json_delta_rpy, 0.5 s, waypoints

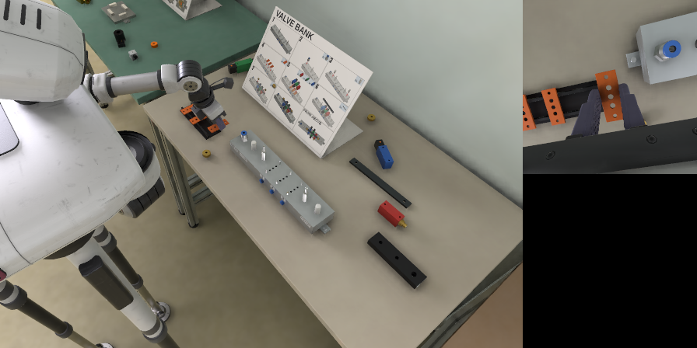R 576 213 74, 29 0 -96, 1 -100 0, 25. Base. Camera 180 -537 937, 36 48 -80, 80 -60 0

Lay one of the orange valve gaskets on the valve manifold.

{"arm": {"position": {"x": 21.0, "y": -185.8, "z": 69.8}, "rotation": {"roll": 0.1, "pitch": 0.0, "yaw": 0.0}, "grip": 0.00}}
